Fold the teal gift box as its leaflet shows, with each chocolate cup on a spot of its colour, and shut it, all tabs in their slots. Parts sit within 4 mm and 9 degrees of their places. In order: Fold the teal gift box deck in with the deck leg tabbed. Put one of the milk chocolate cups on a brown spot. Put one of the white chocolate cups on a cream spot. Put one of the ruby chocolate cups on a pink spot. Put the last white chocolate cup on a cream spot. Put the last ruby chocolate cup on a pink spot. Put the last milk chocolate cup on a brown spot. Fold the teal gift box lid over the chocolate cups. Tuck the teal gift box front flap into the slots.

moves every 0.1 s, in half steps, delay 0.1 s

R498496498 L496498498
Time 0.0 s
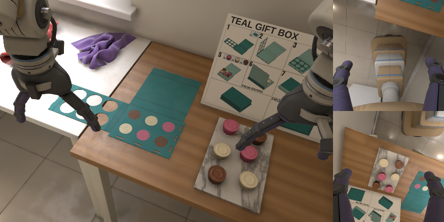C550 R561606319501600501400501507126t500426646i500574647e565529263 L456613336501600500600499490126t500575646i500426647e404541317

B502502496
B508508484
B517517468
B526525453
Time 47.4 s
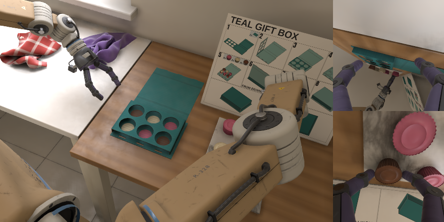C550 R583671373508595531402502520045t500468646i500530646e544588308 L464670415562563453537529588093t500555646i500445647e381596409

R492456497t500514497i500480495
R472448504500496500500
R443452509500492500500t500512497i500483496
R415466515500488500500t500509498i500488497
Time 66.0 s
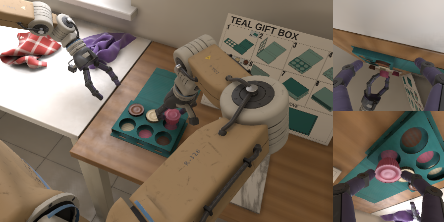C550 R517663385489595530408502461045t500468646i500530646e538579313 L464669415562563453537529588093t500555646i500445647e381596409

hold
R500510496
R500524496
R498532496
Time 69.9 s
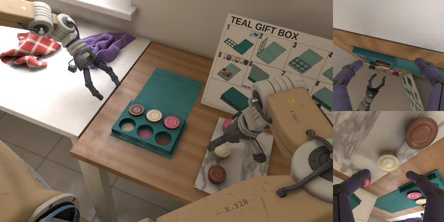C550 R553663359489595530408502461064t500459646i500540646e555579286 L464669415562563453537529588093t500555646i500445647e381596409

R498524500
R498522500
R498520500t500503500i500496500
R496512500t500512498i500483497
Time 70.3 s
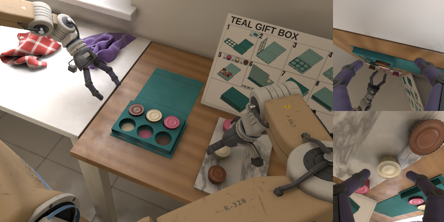C550 R553669360489595530408502461064t500459646i500540646e555582287 L464669415562563453537529588093t500555646i500445647e381596409

R496506498t500505500i500495500
R496502498t500505500i500496500
Rt500505500i500494500
Rt500516496i500478494
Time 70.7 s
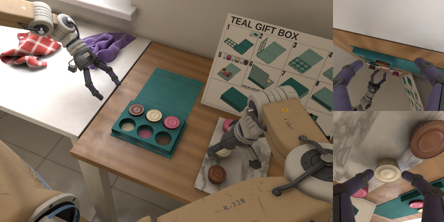C550 R553670360489595530408502461048t500467646i500531646e555583288 L464669415562563453537529588093t500555646i500445647e381596409

R498484498t500525492i500465487
R498462498t500522493i500468488
R484448505t500519495i500473491e494470506
R459446513t500515497i500478494e489464513
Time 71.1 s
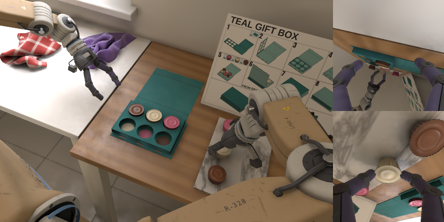C550 R553666360489595530408502461042t500469645i500528646e555579287 L464669415562563453537529588093t500555646i500445647e381596409

R428458520t500513497i500482495e484476529
R404478526t500511498i500484497e481490541
R389494529t500509498i500487497e476498552
R385502531t500508499i500488498e469502562
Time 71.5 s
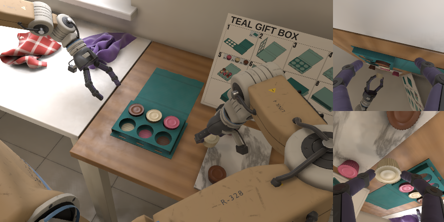C550 R538660364490595530408502461043t500469646i500529646e551576293 L464669415562563453537529588093t500555646i500445647e381596409

R381502535t500507499i500489498e465504565
R383504535t500506499i500491498e456504571
R387504535t500505499i500492498
R387506535i500493499
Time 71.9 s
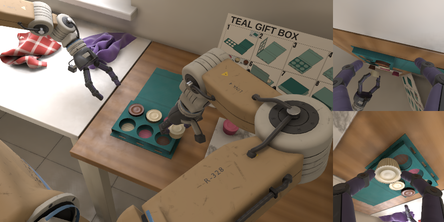C550 R514661372490595530408502461044t500468646i500529646e543576307 L464669415562563453537529588093t500555646i500445647e381596409

R389506533t500504499i500494499
R389506529
R408504523
R422504518t500505499i500493498
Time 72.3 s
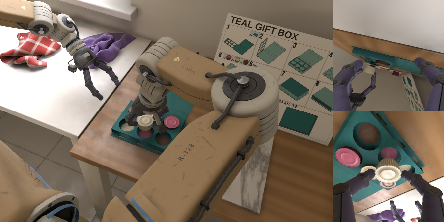C550 R491663379489595530408502461045t500468646i500530647e529578320 L464670415562563453537529588093t500555646i500445647e381596409

R453502512i500492498
R478498504t500506499
Ri500491498
Rt500507499
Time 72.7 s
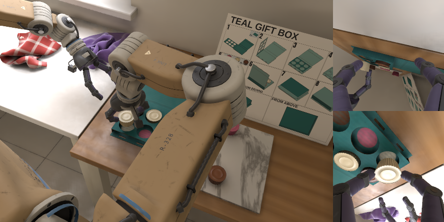C550 R482664382489595530408502461045t500468646i500529646e525579324 L464669415562563453537529588093t500555646i500445647e381596409

hold
Rt500506499
R502498498
R504498496t500505499i500492499
Ri500493499
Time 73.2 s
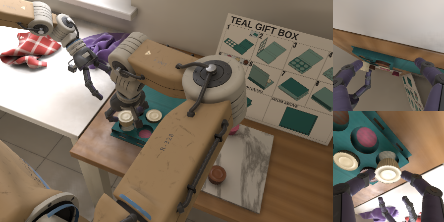C550 R483664382489595530408502461044t500468646i500529646e525579324 L464669415562563453537529588093t500555646i500445647e381596409

Rt500504499
hold
Ri500494498
R500500498i500493498e496496502
R500512498t500505499
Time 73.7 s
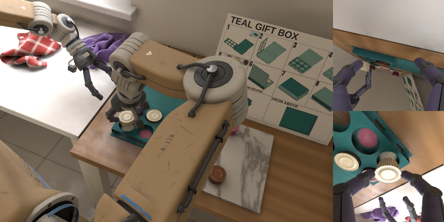C550 R483664382489595530408502461045t500468646i500530646e525579324 L464670415562563453537529588093t500555646i500445647e381596409

R500524498t500507499i500490498
R502528498t500508499i500489498
R502526498
R502520498
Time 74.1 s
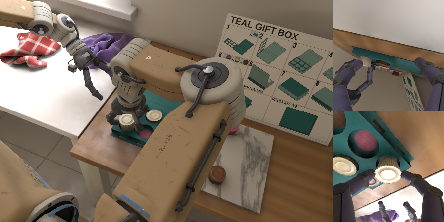C550 R483669382489595530408502461044t500468646i500529646e525582324 L464670415562563453537529588093t500555646i500445647e381596409

R500514496t500505499i500493499
Rt500502500i500497500
Rt500499500i500501500
R502496498t500497500i500503500
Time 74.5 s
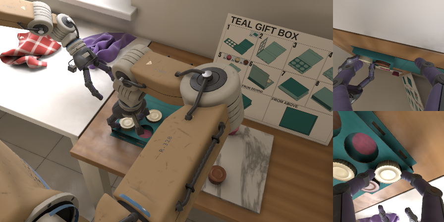C550 R483671382489595530408502461045t500468646i500529646e525583325 L464669415562563453537529588093t500555646i500445647e381596409

R502490498t500495500i500506500
R502474498t500491499i500511500
R506462496t500493500i500508501
R534462497500502500500t500497500i500505500
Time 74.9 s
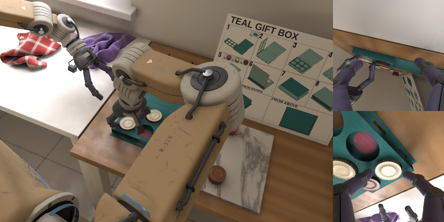C550 R484668382489595530408502461060t500461646i500537646e525581324 L464670415562563453537529588093t500555646i500445647e381596409

R568468497500504500500
R593482497500506500500
R606490499500506500500
R606496499500506500500
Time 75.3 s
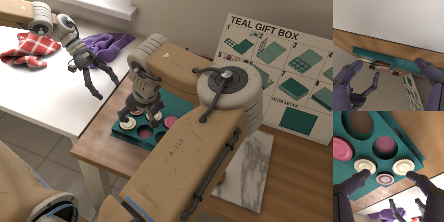C550 R498663382490595531407502463064t500459646i500540646e534578317 L464669415562563453537529588093t500555646i500445647e381596409

R608494499500506500500e535498467
R606494499500508500500e526494472
R606496499500508500500
R606496500500506500500
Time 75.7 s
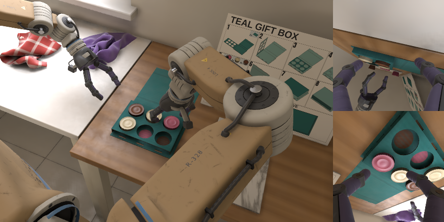C550 R520663382491595531405501468064t500459646i500540646e540578310 L464669415562563453537529588093t500555646i500445647e381595409

R604498498500506498500
R606494499502508498500
R606494499502508498500
R600494500500506498500
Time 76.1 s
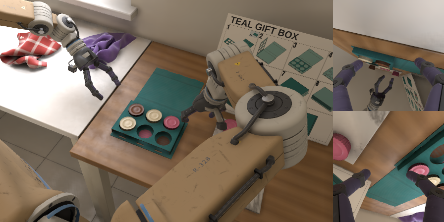C550 R543662383492595532404501472064t500459646i500540646e543579308 L464670415562563453537529588093t500555646i500445647e381596409

R596494500500506498500
R578496498500506500500
R560498497
R534496497500502498500
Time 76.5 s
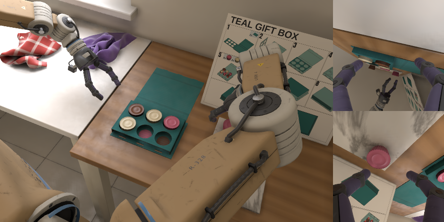C550 R561662383493595531403501476064t500459646i500540646e540583312 L464669415562563453537529588093t500555646i500445647e381595409

hold
hold
R496498496
hold
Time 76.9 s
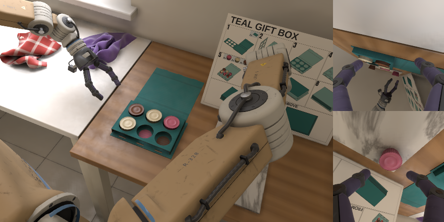C550 R564662383494595532403502476064t500459646i500540646e539583313 L464669415562563453537529588093t500555646i500445647e381595409

R496500496
R494506494
R491514491500502500500
R493520491
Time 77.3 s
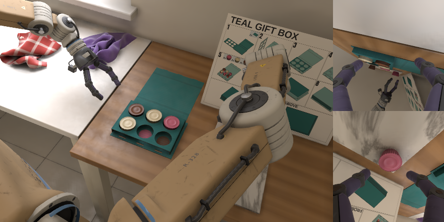C550 R564664383494595531403502477064t500459646i500540646e540584312 L464669415562563453537529588093t500555646i500445647e381596409

R493522491
R495522492
R494520494i500499500
R496514496t500508499i500489499
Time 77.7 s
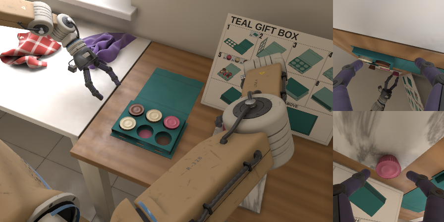C550 R563669382494595531403502477064t500459646i500540646e541586312 L464669415562563453537529588093t500555646i500445647e381596409

R496506496t500505500i500495500
R496502496t500505500i500495500
R496500496t500504501i500496501
Rt500504499i500493499
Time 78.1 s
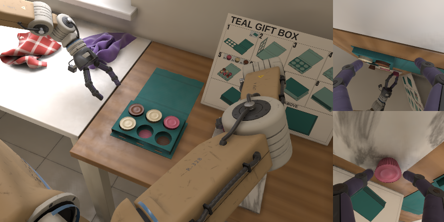C550 R563670382494595531403502477050t500466646i500533646e541587312 L464669415562563453537529588093t500555646i500445647e381596409

R496492496t500514497i500479495
R496476496t500504499i500495499
R492458495t500510498i500488498
R475448492t500516496i500480494
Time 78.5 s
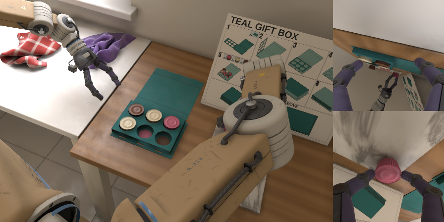C550 R563666382494595531403502477045t500468646i500530646e541585311 L464669415562563453537529588093t500555646i500445647e381596409

R452444492500498500500t500515497i500480495
R425464490500494500500t500513497i500481495
R402486490500492500500t500511497i500484496e507476485
R393500489500492500500t500509498i500486497e500488496
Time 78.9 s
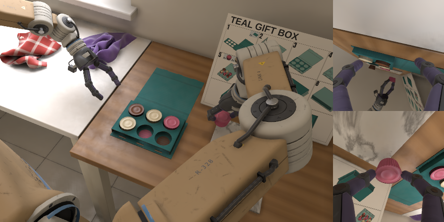C550 R549659381494595532403503474044t500470646i500530646e544578306 L464669415562563453537529588093t500555646i500445647e381596409

R388502491500492500500t500508499i500488498
R387506489500492502500t500507499i500489498
R385508487500492502500i500490498
R385510489500490502500t500506498i500491498
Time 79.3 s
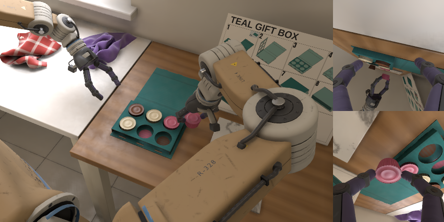C550 R526661379493595532405503469044t500469646i500530646e543577307 L464669415562563453537529588093t500555646i500445647e381596409

R386510491500490502500t500505499i500492499
R394508492500490502500
R405504488498492500500t500506499i500491498
R421502488500494500500i500490498
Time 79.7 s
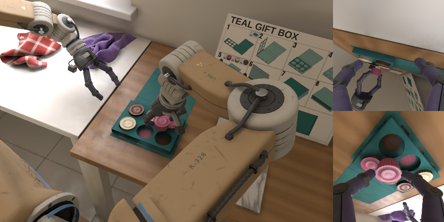C550 R504663378490595531407503463045t500469646i500531647e538578313 L464670415562563453537529588093t500555646i500445647e381596409

R439502489500494502500e476498522
R468500493i500491498
hold
R500496496i500492498
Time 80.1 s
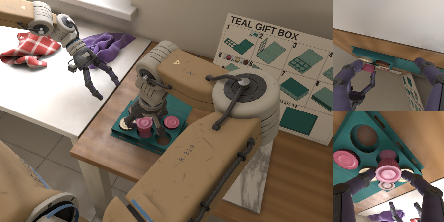C550 R496664377489595530408502461045t500469646i500530646e535578316 L464669415562563453537529588093t500555646i500445647e381596409

hold
R500498498
R500512496i500491498
R502524494i500490498
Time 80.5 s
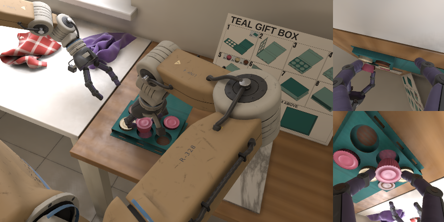C550 R496665377489595530408502461045t500469646i500530646e535578316 L464669415562563453537529588093t500555646i500445647e381596409

R504530494t500507499
R502526496
R500522496
R500512498t500505499i500493499
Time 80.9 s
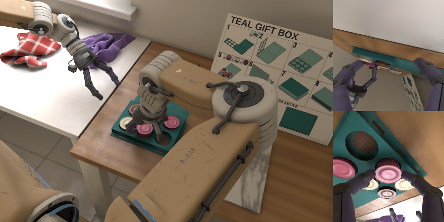C550 R497671376489595530408502461045t500469646i500530646e536582316 L464670415562563453537529588093t500555646i500445647e381596409

Rt500502500i500498500
R500498496t500499500i500501500
R500494496t500497500i500503500
R500486498t500495500i500505500
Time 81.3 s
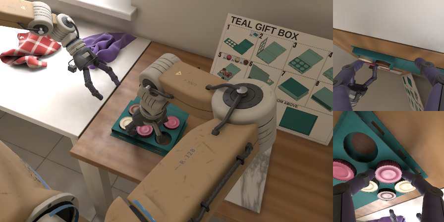C550 R497671376489595530408502461048t500467646i500532646e536583316 L464670415562563453537529588093t500555646i500445647e381596409

R500470498t500491500i500509500
R507460493t500493500i500507500
R532460474
R562470455t500499500
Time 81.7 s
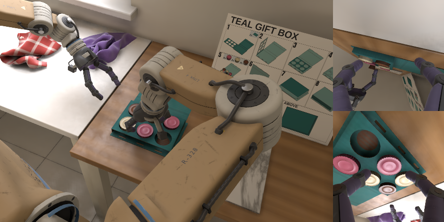C550 R499665374489595530408502461063t500459646i500540646e538579313 L464669415562563453537529588093t500555646i500445647e381596409

R585482441
R594492433e554494422
R592496433
R587494435
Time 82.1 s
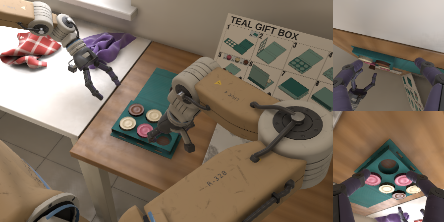C550 R518662362489594531408502461064t500459646i500540646e550577296 L464669415562563453537529588093t500555646i500445647e381595409

R588494433
R588496433
R585496435
R579496440
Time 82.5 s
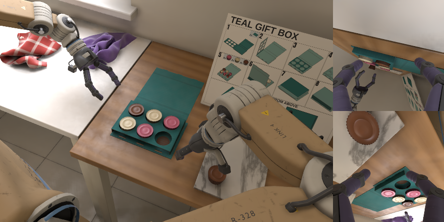C550 R536662348488594531408502461064t500459646i500540646e557579277 L464669415562563453537529588093t500555646i500445647e381596409

R566496449e508498444
R549496462e503498466
R526496478
R509496491
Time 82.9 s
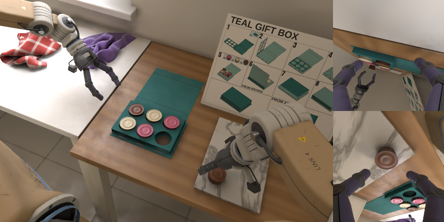C550 R547662340488594531408501460064t500459646i500540646e559579267 L464669415562563453537529588093t500555646i500445647e381596409

hold
hold
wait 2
R496496502
hold
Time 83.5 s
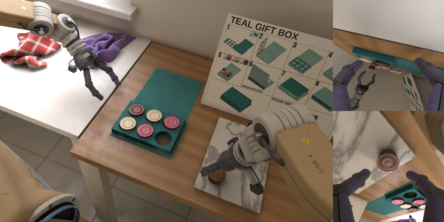C550 R547662340489595530408502461064t500459646i500540646e559579267 L464669415562563453537529588093t500555646i500445647e381596409

hold
hold
R498508500500500498500
R498518498
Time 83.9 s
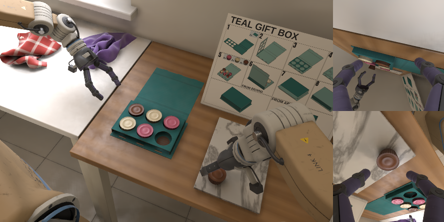C550 R547662341489595530408502461064t500459646i500540646e559579268 L464669415562563453537529588093t500555646i500445647e381596409

R498524498
R498522498
R498522500
R496522500t500504500i500496500
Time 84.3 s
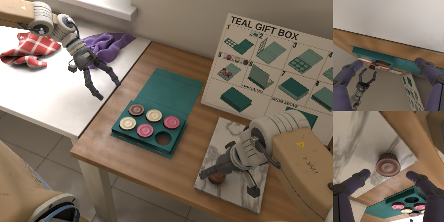C550 R547667341489595530408502461064t500459646i500540646e559582269 L464669415562563453537529588093t500555646i500445647e381596409

R496516500t500507499i500490499
R498508500t500504500i500496500
Rt500505500i500495500
R498500498t500505500i500496500
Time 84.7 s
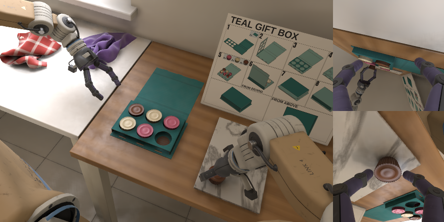C550 R547670341489595530408502461052t500465646i500534646e559583269 L464669415562563453537529588093t500555646i500445647e381596409

Rt500503500i500495500
R498492498t500513497i500481496
R498474498t500520494i500471491
R496456502i500474492
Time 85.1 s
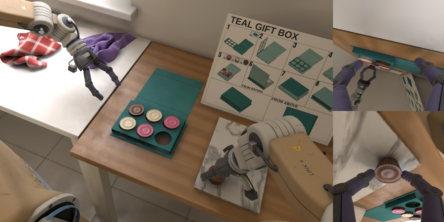C550 R547669341489595530408502461043t500469646i500529646e559583269 L464669415562563453537529588093t500555646i500445647e381596409

R479444516t500515496i500479494
R455446535t500511498i500484496
R432466553t500509498i500487497e484474569
R415488565t500507499i500490498e477482590
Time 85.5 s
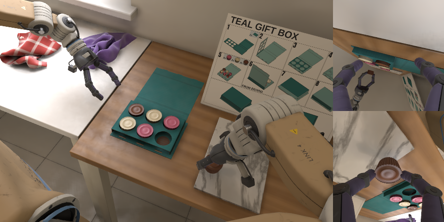C550 R539659347490595531408503461043t500469646i500529646e557577275 L464669415562563453537529588093t500555646i500445647e381596409

R410506569t500506499i500492498e470494600
R410512571i500493498
R416512568t500505499i500493499
R419512564
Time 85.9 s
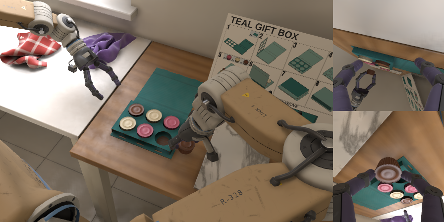C550 R522662362490595530408502461044t500469646i500530646e551577295 L464669415562563453537529588093t500555646i500445647e381596409

R432508553t500507499i500491499
R451502538i500490498
R474498518t500506499i500491498
R490498505t500505499i500493498
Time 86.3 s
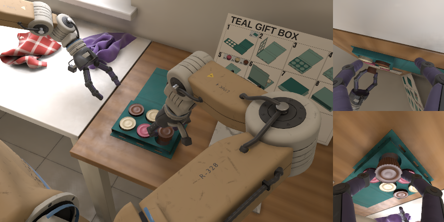C550 R511664371490595530408502461044t500469646i500530647e544578306 L464670415562563453537529588093t500555646i500445647e381596409

Rt500503500i500494499
Ri500495499
hold
hold
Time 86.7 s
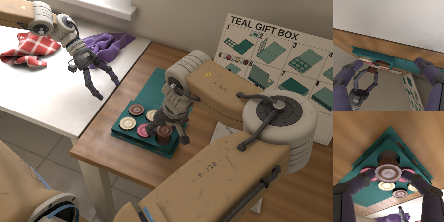C550 R511664371489595530408502461045t500468647i500530647e544578306 L464669415562563453537529588093t500555646i500445647e381596409

R500496496t500503499i500496499
R502496496
Rt500502499i500497499
Rt500504499i500494499
Rt500507499i500491499
Rt500509498i500487497
R498506498
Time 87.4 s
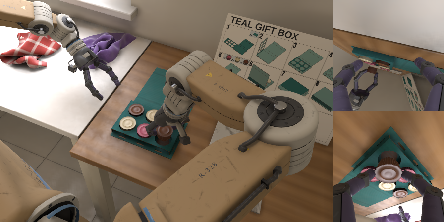C550 R511664371489595530408502461044t500469646i500530647e544578306 L464669415562563453537529588093t500555646i500445647e381596409

R498518498t500507499i500490498
R498528496t500505499i500492498
R498530496t500504499i500494499
R498524496t500503499i500495499
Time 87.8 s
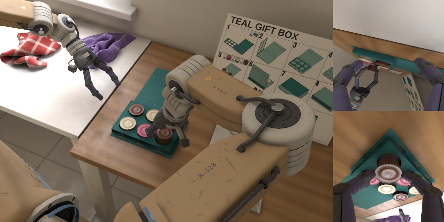C550 R511668371489595530408502461044t500469646i500530646e544582307 L464670415562563453537529588093t500555646i500445647e381596409

R498518498
R498508498t500502500i500498500
Rt500501500i500500501e498500504
R500496498t500498500i500503500
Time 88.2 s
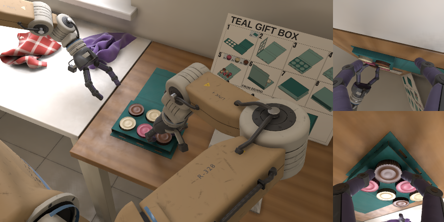C550 R511671371489595530408502461045t500468646i500530646e544583307 L464669415562563453537529588093t500555646i500445647e381595409

R500492498t500496500i500505500
R498482496t500495500i500506500
R498464496500498500500i500505500
R483458509498486500500t500499500i500503500 L504498494
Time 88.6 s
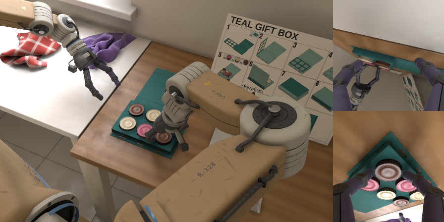C550 R511669370489595530408502461055t500463646i500535646e544581306 L464670415562563453537529588093t500555646i500445647e381595409

R457462531498466498500i500501500 L517500489496498498500
R436476547498450498500 L531504484492498497500
R423484556496438498500 L542506479490498499500
R421490558496436498500 L542506479490498499500
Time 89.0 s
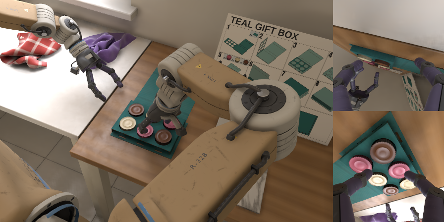C550 R501663377483595525421502438057t500463646i500536646e535577316 L469670413563560452537532587093t500555646i500445647e386599407

R421494560498436498500 L538504481490498499500
R430496553498444498500 L525502486494498500500
R443496540500454498500
R462496525502470498500
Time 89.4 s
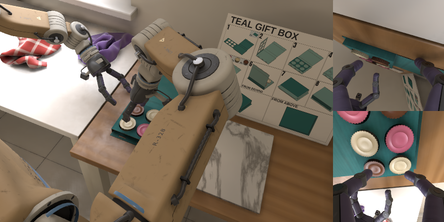C550 R486662389476596513455501411057t500463646i500536646e514577329 L476672410564558449536537586093t500555646i500445647e391603405

R485496509502488498500 L500498494
hold
hold
hold
